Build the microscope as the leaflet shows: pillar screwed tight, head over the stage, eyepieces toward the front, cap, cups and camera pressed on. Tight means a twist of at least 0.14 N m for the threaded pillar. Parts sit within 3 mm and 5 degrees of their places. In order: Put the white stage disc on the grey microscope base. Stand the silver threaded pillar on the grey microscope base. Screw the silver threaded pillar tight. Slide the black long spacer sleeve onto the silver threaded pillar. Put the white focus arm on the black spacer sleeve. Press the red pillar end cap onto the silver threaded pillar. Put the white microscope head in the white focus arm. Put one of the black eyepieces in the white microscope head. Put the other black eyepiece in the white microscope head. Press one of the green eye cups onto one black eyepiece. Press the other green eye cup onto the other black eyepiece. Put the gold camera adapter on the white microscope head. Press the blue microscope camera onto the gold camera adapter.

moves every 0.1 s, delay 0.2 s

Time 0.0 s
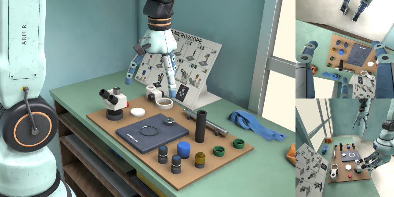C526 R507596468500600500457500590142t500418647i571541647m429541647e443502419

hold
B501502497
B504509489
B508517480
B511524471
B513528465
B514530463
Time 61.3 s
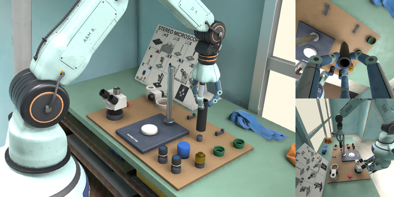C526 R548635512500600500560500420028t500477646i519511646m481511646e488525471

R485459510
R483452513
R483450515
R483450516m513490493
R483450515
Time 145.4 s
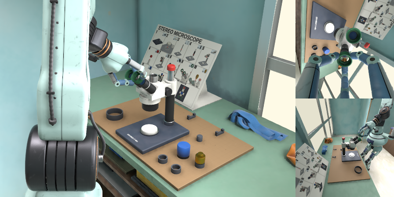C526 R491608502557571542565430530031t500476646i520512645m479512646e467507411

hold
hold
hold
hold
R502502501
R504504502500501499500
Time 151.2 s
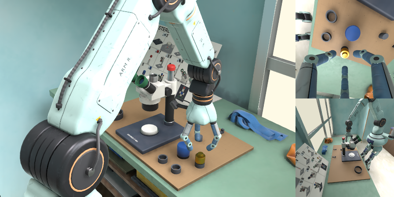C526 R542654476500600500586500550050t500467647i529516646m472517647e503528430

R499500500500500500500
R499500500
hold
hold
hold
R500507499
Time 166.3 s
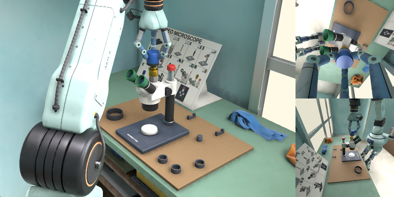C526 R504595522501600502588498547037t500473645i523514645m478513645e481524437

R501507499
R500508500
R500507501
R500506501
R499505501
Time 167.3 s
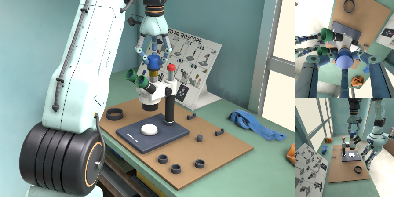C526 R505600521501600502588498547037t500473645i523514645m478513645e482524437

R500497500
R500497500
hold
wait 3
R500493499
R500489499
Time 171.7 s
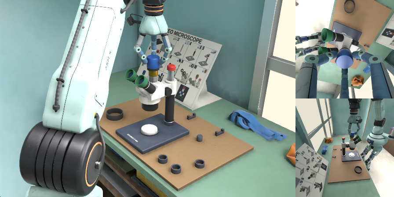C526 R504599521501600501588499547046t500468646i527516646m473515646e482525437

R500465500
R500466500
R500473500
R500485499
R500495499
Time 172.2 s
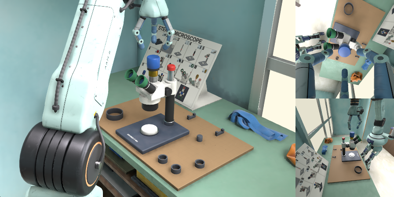C526 R504583521501600501588499547069t500457647i537521647m463521647e481524437

hold
hold
hold
hold
hold
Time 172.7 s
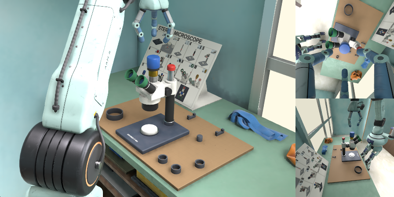C526 R504580521501600501588499547069t500457647i537521647m463522647e481524437

hold
hold
hold
hold
hold
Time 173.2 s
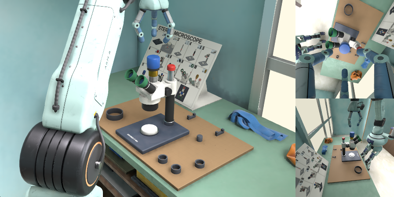C526 R504580521501600501588499547069t500457647i537521647m463522647e481524437

done
